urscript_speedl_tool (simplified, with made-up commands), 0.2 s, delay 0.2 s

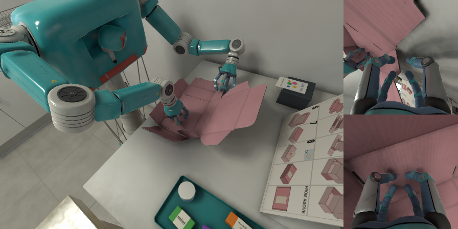R -26 587 473, 24 96 11, 97 -24 -2, 27, tips 0 -20 122, 21 0 123, 0 21 123, -22 0 123. L 194 570 622, -37 69 -62, 39 72 57, 36, tips 0 25 123, 25 0 123, 0 -24 123, -24 0 123. Base. Camera 605, -8 76 64, 99 11 0

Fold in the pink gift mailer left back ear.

right: speedl(in_tool([0.000, 0.000, 0.000, 0.00, 0.00, 0.00]), a=5)
right: rq_move(165)
right: set_thumb([0.000, 0.000, 0.000])
right: set_index([0.000, 0.000, 0.000])
right: set_middle([0.000, 0.000, 0.000])
right: set_ring([0.000, 0.000, 0.000])
left: speedl(in_tool([0.004, -0.014, 0.029, 0.03, 0.02, 0.01]), a=5)
left: rq_move(225)
left: set_thumb([0.000, -0.009, -0.005])
left: set_index([-0.017, 0.000, -0.002])
left: set_middle([0.000, 0.012, -0.002])
left: set_ring([0.014, 0.000, -0.006])
set_base([0.000, 0.000, 0.00])
